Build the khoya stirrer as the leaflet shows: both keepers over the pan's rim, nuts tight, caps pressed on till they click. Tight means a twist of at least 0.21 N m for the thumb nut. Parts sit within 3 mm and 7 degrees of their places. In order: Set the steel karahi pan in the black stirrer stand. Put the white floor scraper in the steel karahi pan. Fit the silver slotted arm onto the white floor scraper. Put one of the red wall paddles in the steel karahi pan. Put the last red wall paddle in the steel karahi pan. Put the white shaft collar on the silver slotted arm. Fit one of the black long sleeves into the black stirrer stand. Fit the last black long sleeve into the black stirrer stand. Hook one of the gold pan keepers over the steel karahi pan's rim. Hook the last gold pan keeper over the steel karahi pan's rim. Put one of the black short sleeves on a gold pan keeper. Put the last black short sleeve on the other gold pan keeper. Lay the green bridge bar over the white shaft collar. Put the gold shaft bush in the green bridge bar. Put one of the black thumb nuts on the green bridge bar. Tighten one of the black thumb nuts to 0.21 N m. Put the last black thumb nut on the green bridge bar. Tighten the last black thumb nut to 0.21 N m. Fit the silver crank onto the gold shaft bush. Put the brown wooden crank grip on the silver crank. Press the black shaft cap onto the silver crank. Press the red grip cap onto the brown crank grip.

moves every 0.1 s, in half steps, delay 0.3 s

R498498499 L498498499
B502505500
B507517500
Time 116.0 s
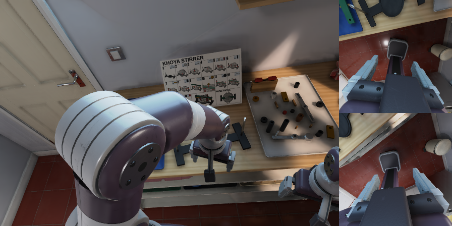C553 R564654283500600500594500465094e554543240 L508654311500600500594500465094e479545276

B514531500
L488502508 B518539500
B519541500
B516535500
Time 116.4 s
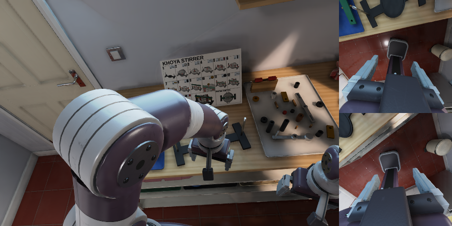C553 R562654285499600500594501465094e551543243 L506654313499600501594501465094e476545278

R507500495 B510522499
hold
hold
B500500500
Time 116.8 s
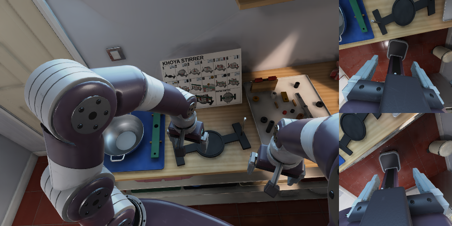C553 R546654301501600499594499465094e538543255 L491655329501600499594499465094e464545291

B501502500
B501504500
B502505500
B503505500
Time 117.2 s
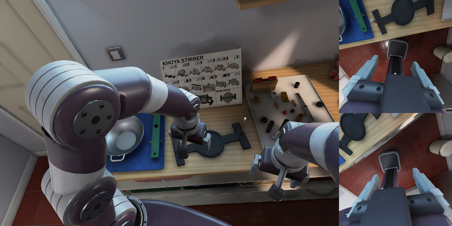C553 R549654298499600500594501465094e537543257 L493654326499600500593501465094e462545292

B503506500
B502506500
B503507500
B503507500
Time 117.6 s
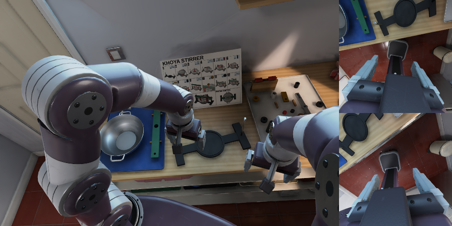C553 R545654301500600500594500465094e536543259 L490655330500600500594500465094e461545294

B504508500
B504509500
B504509500
B504509500
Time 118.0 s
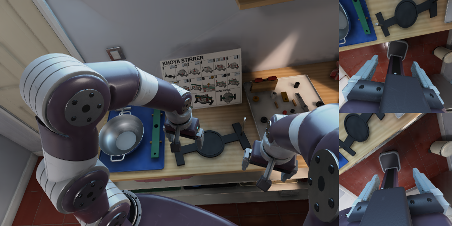C553 R544654303500600500594500465094e533543261 L488654331500600500594500465094e459545296

B504510500
B504510500
B504510500
B505510500
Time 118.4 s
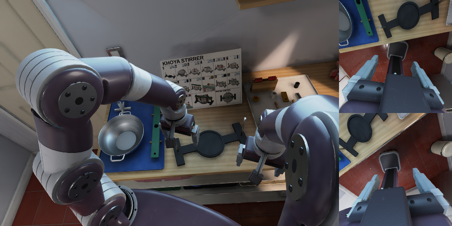C553 R541654306500600500594500465094e530543264 L485654335500600500594500465094e456545299

B505510500
B505510500
B504510500
B504509500
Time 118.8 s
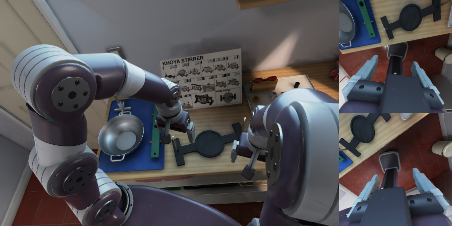C553 R537654309500600500594500465094e527543267 L481654338500600500594500465094e452545303

B504509500
B504509500
B503508500
B503507500
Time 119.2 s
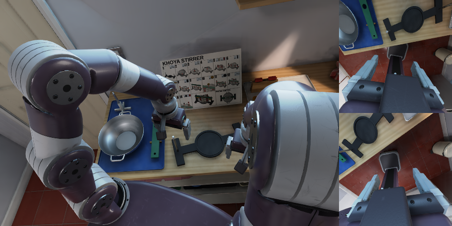C553 R534654313500600500594500465094e524543270 L478654341500600500594500465094e449545306

B503507500
B503507500
B503506500
B502505500
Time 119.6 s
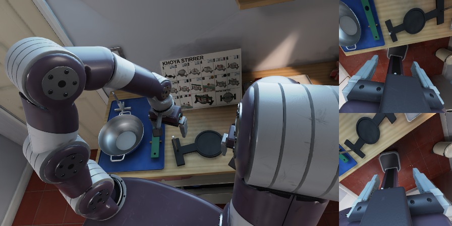C553 R531654315500600500594500465094e521543273 L476654344500600500594500465094e446545309

B502504500
B502503500
hold
B500501500
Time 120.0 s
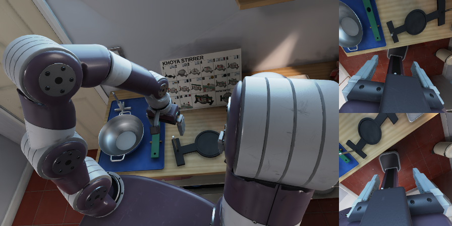C553 R529654317500600500594500465094e519543275 L474654346500600500594500465094e444545311

hold
hold
hold
hold
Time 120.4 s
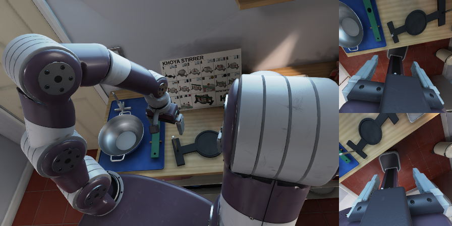C553 R529654318500600500594500465094e518543275 L473654346500600500594500465094e443545311

hold
hold
hold
hold
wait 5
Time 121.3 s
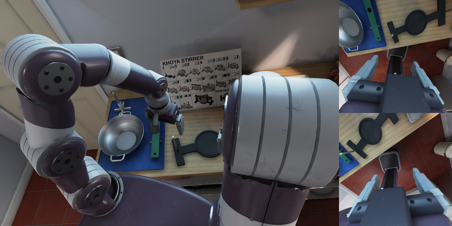C553 R529654318500600500594500465094e518543275 L473654346500600500594500465094e443545311

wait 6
R497500510503498500500
R493500528507496498500
R490504551511494496500
R488508570517492495500
R488512582519492495500
R487512590521490496500
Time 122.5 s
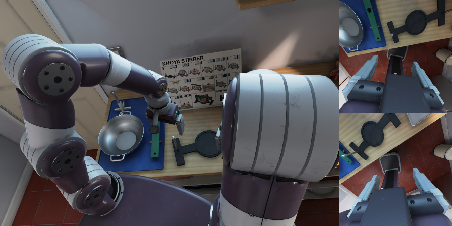C553 R528655322501600503594500466094e518543277 L473654346500600500594500465094e443545311

R486510591522490495500
R486508591522490495500
R486510591522490495500
R486510591522488495500
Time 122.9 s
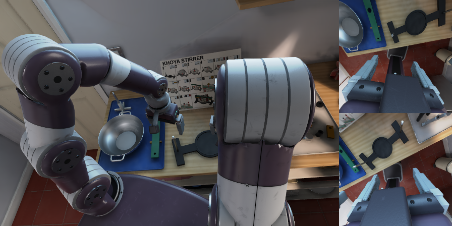C553 R526657340504599516596501473094e518546286 L473654346500600500594500465094e443545311

R486508591524488496500
R484506590525490494500
R484506587523490493500
R483506589522490495500
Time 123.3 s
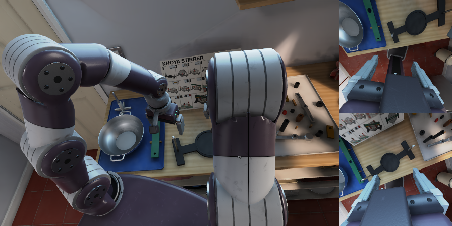C553 R523660360506595531598500481094e516552296 L473654346500600500594500465094e443545311

R484504590522490495500
R486506591522488495500
R487506590522488495500
R487504590524490496500
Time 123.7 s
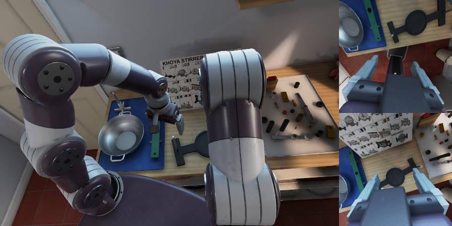C553 R519662380507589546599499488094e515558305 L473654346500600500594500465094e443545311

R487502590524490496500
R487502590523490493500
R489504588523490493500
R487504590522490495500
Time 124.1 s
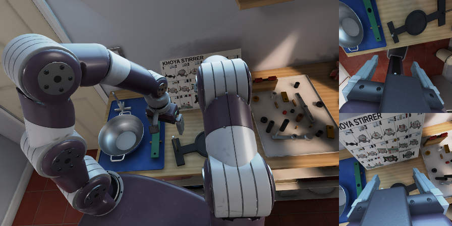C553 R516664399506580559600497495094e513569313 L473654346500600500594500465094e443545311

R487502590522490495500
R487502587523488493500
R487502587523488493500
R484502587524490496500
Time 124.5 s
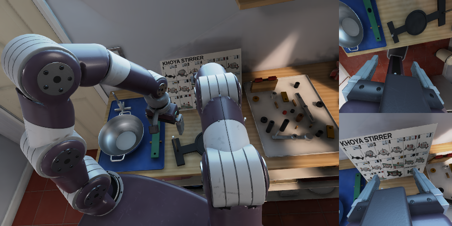C553 R513666419504571571600493502094e512583319 L473654346500600500594500465094e443545311

R485502586522490495500
R489500578522490495500
R492500558517494495500
R496498537511496499500
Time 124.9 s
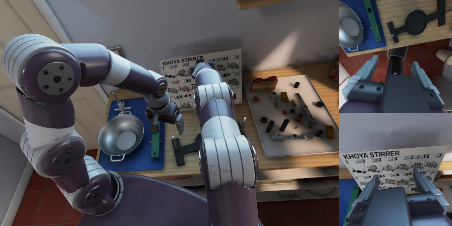C553 R510667437501559581599488508094e511599328 L473654346500600500594500465094e443545311

R498496519
hold
hold
R502498497501500498500
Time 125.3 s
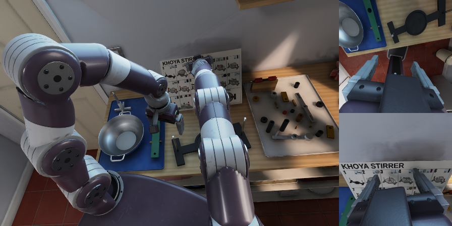C553 R508668449498551586598485511094e511610335 L473654346500600500594500465094e443545311

hold
hold
hold
hold
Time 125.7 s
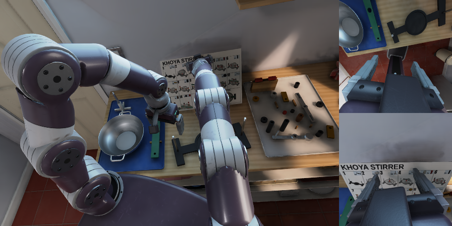C553 R508668449498551586598484511094e511611335 L473654346500600500594500465094e443545311

R500510490497500500500
R500522487494500501500
R500530484493500499500
R501532486493500499500
R501534486492502501500
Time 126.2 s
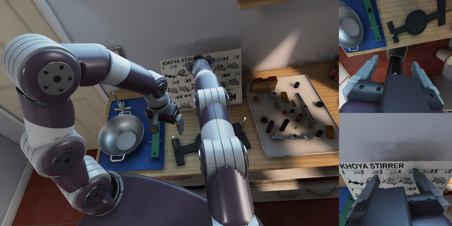C553 R508670449498552585598484512094e511611335 L473654346500600500594500465094e443545311

R501534483490502500500
R501546480487500500500
R503560474482498501500e503534502 Le502500501
R503558477482498501500
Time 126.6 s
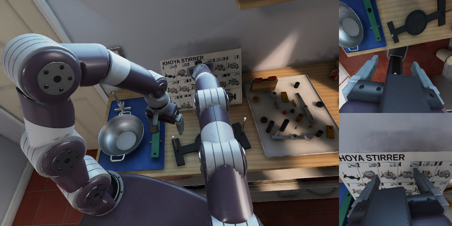C553 R508677447499557582598485511094e511613336 L473654346500600500594500465094e443545311

R502544481485498503500
R497514490493498502500
R501508493
hold
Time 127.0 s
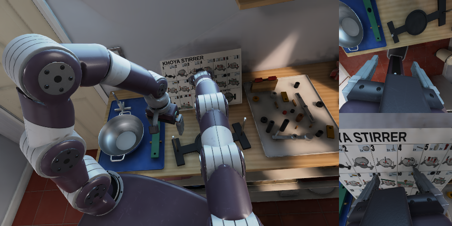C553 R509689443499566576598486513094e511619337 L473655346500600500594500465094e443545311

hold
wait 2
R498496496
R499494494
hold
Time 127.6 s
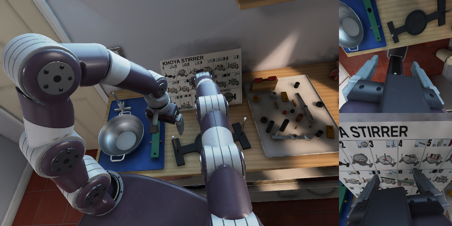C553 R509691442499567574598487514094e511620337 L473654346500600500594500465094e443545311

hold
hold
R499508492498500499500
R500522484496500499500
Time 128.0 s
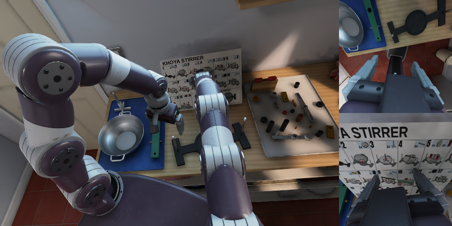C553 R509690442499567574598487514094e511619337 L473654346500600500594500465094e443545311

R499540476490500500500
R499554469486500499500
R499562463484500500500
R499558463486500499500
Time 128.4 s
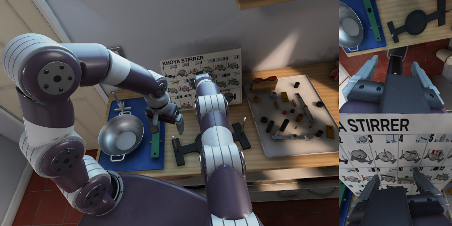C553 R509694440499569573598487514094e511620337 L473654346500600500594500465094e443545311

R501544470488500498500
R501526480493500499500
R500512487
R501502493499500502500
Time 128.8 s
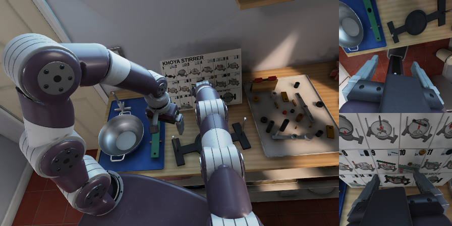C553 R509706433500576564598488515094e511625336 L473654346500600500594500465094e443545311

hold
hold
R500492490497500500500
R502482478494502501500
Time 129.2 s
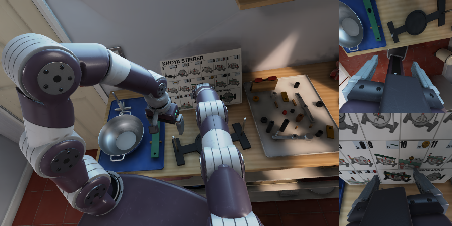C553 R509709431499578563598489516094e511627336 L473654346500600500594500465094e443545311

R506470464492502504500
R510460452488504506500
R513450439482504506500
R513444429478504505500
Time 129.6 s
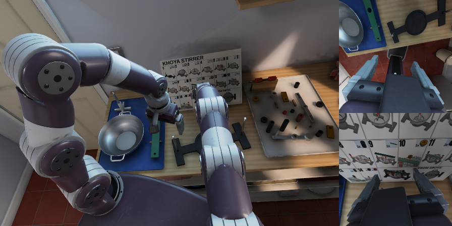C553 R509707429499580561598490515094e511623337 L473655346500600500594500465094e443545311

R516444428478504505500
R522448431478504505500
R535456433479504504500
R548464436480500502500
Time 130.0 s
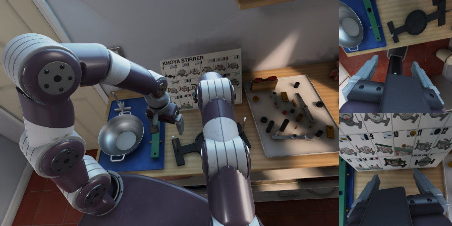C553 R512696416497586551599495513094e513603335 L473654346500600500594500465094e443545311

R561476439480498499500
R572482442480496499500
R576486443481496498500
R576484443483496496500
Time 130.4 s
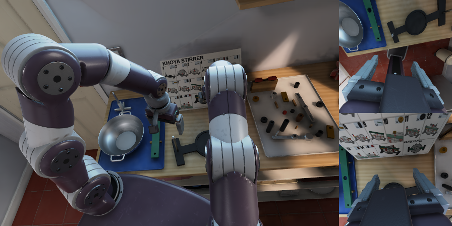C553 R520688403496592539599499512094e518588330 L473654346500600500594500465094e443545311

R577484442483496496500
R578484444481496498500
R576484446480496497500
R576484446483496496500
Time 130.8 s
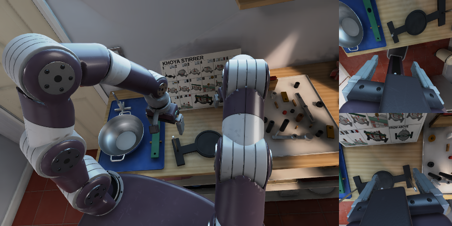C553 R537685391497596527599499515094e527582326 L473654346500600500594500465094e443545311

R575488442484496498500
R573496438485496496500
R568504437487494497500
R565512434488494496500
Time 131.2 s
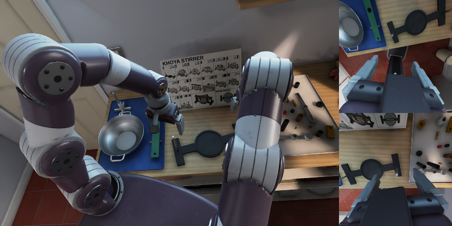C553 R553682380497599514598500518094e536579323 L473654346500600500594500465094e443545311

R562518432490494497500
R556522432491492498500
R550522437493492497500
R544520448494494498500
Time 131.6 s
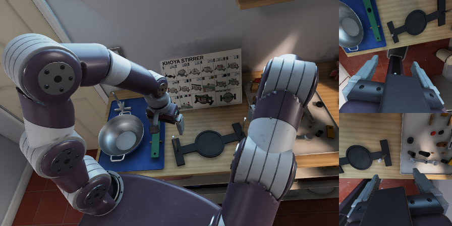C553 R568684367499600506597500522094e544578319 L473654346500600500594500465094e443545311

R532514464
R520508475497498498500
R508502486
hold
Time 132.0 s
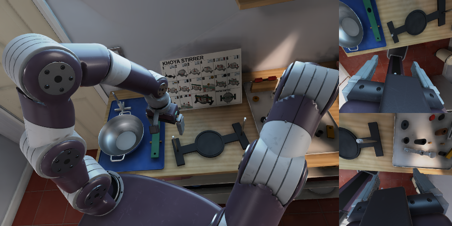C553 R578688355499600501596501527094e551580315 L473654346500600500594500465094e443545311

hold
hold
hold
hold
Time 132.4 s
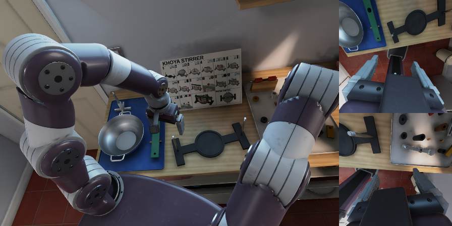C553 R580689353500600500596500528094e553580314 L473654346500600500594500465094e443545311

R497500500
hold
R496498499
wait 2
L488500498500498500500
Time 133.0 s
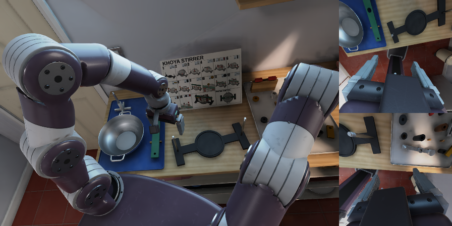C553 R580690353500600500596500528094e553580314 L473654346500600500594500465094e443545311

L479504501501496498497
L462508503500492497500
L447512506500488497494
L433516508500484497500
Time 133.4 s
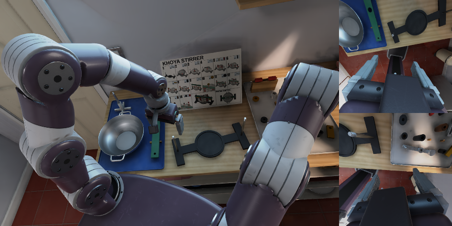C553 R580690353500600500596500528094e553580314 L472655346500600500594500466094e443545311

L421520509501480496497
L415520507501480496500
L414520508500480497497
L414520508500480497500
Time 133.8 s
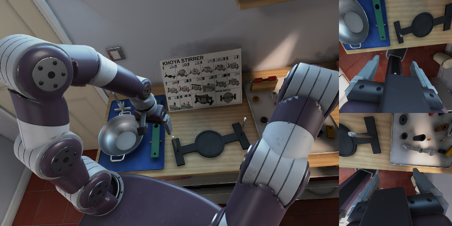C553 R580689353500600500596500528094e553580314 L460658348503600499597497475085e439544312

L414520508500480497497
L413522510501480498500
L414522511501480498497
L416520509501480498500
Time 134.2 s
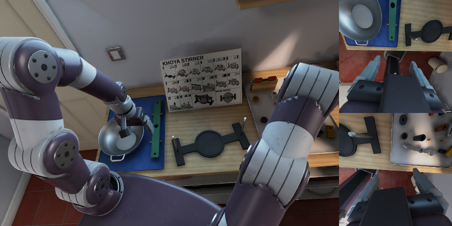C553 R580689353500600500596500528094e553580314 L442663350507600500599493490079e432545315

L415518507501480498497
L415520507500480497500
L417522508500480497500
L426520510501482498500
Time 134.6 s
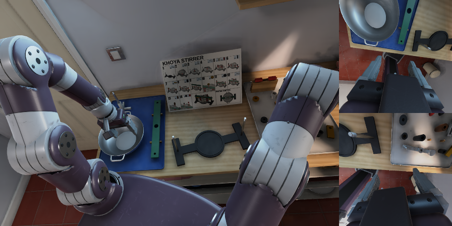C553 R580689353500600500596500528094e553580314 L425667352511599501599489504073e423547320

L437516508500486500497
L455510505500490500500
L473506502500492500500
L487502500
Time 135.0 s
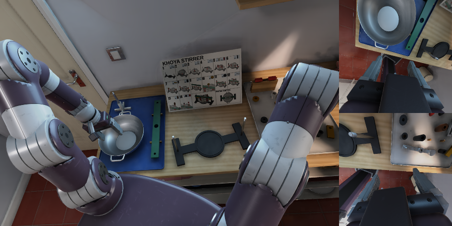C553 R580689353500600500596500528094e553580314 L409671354514599503597486518070e412551324

hold
hold
hold
hold
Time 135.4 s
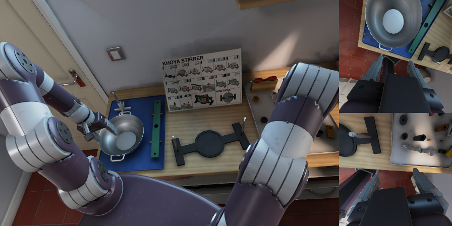C553 R580689353500600500596500528094e553580314 L403673355514599503596486522070e408553326

hold
L501498496
hold
L500498497
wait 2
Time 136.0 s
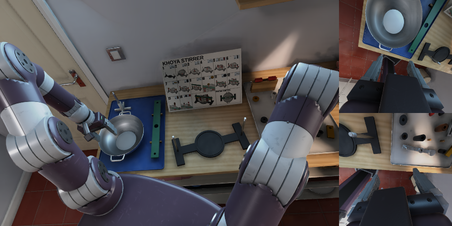C553 R580689353500600500596500528094e553580314 L403673355514599503597486522070e408553326

L493506499501498498503
L486514499502494497495
L474530500503488493500
L462544503505482491493
L449554506506478489500
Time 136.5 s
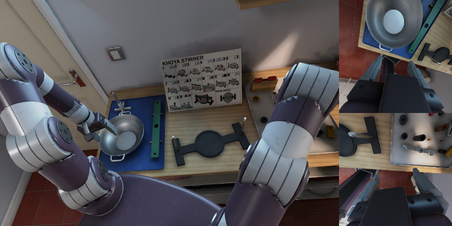C553 R580689353500600500596500528094e553580314 L403674355514599504596485523073e407553326

L441560507507476488495
L439566505508474486500
L439566505508474486495
L439564505509474489500
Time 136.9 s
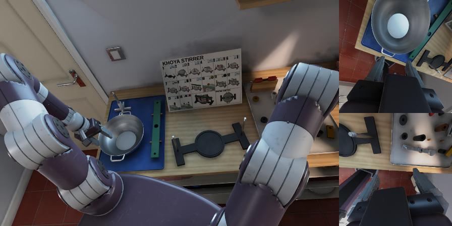C553 R580689353500600500596500528094e553580314 L394684356521597509591477535054e398561330

L442562505509474489496
L449556506509476489500
L457546506507480491500
L469532503505484494500
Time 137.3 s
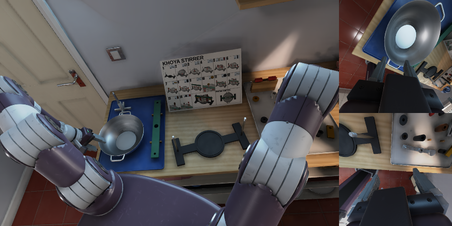C553 R580689353500600500596500528094e553580314 L381698358529594519579466550045e382577331

L480520499502490497500
L491508498
L498500499502498501503
hold
